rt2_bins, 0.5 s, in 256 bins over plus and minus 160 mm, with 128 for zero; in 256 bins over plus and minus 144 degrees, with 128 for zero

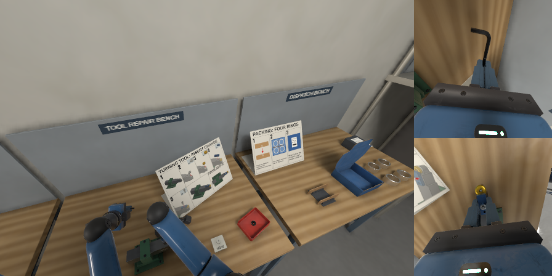R 387 165 95, 4 -9 -100, -93 -37 0, 18. L 478 395 136, 68 9 -72, 72 9 69, 6. Base. Camera 117 4 860, 79 4 -62, 5 -100 0

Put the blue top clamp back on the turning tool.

0 128 128 121 128 128 128 223 128 128 128 128 128 128 255 128 128 128
